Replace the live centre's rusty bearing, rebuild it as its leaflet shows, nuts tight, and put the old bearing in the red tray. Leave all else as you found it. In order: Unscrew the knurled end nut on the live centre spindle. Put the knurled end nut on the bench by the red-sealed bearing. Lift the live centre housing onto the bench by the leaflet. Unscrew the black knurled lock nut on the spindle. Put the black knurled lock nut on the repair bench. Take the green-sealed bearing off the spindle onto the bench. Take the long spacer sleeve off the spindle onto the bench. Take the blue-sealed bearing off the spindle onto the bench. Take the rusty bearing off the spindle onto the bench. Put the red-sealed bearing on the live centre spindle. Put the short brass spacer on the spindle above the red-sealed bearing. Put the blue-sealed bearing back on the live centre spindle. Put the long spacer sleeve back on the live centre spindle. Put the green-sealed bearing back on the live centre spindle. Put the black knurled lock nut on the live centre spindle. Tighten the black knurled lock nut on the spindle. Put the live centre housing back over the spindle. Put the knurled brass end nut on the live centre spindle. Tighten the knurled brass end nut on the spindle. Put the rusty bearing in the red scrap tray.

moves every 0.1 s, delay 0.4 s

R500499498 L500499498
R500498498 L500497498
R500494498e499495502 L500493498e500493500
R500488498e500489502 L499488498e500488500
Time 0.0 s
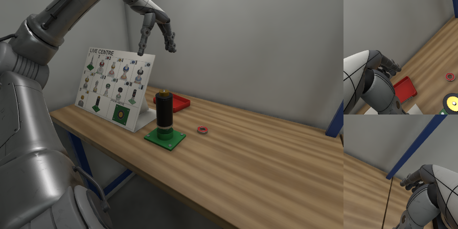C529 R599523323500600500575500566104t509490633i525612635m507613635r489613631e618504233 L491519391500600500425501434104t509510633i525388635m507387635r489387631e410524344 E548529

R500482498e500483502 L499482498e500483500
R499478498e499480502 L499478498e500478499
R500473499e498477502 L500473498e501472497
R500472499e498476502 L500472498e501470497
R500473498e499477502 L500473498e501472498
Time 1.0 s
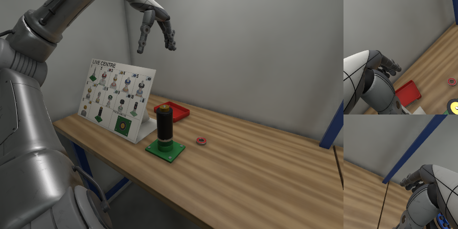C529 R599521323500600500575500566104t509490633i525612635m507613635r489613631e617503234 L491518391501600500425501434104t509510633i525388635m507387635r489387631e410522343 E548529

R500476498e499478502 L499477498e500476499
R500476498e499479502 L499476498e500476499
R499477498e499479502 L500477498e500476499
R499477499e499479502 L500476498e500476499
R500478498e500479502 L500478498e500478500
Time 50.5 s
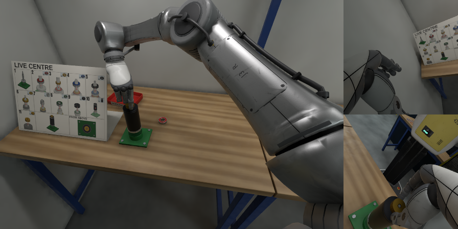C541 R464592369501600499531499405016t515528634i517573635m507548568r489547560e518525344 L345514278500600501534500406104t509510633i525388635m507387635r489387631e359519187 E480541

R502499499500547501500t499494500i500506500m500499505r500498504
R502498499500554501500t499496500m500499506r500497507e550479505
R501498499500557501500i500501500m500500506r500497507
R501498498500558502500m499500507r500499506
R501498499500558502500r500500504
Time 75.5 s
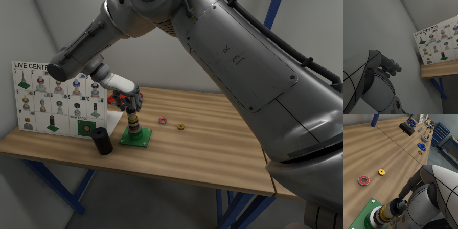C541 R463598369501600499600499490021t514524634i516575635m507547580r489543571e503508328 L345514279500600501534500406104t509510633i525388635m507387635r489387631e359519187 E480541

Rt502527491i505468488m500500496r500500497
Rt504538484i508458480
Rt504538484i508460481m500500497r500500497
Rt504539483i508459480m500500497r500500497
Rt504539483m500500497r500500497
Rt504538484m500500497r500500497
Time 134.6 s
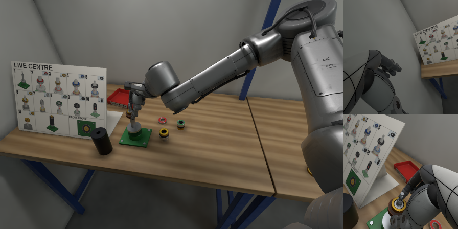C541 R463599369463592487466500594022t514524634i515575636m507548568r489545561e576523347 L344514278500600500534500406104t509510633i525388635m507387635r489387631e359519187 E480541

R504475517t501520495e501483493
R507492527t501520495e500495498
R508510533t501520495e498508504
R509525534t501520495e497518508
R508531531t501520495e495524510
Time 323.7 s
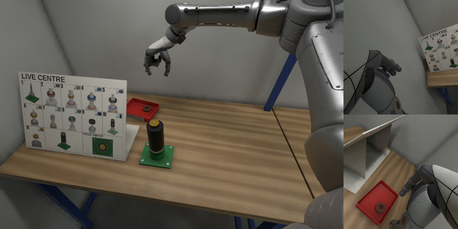C541 R486582408499600500402499519034t513516634i517585636m506547580r489544571e576521347 L360513275500600501534501406104t509510633i525388635m507387635r489387631e357522187 E480541

done
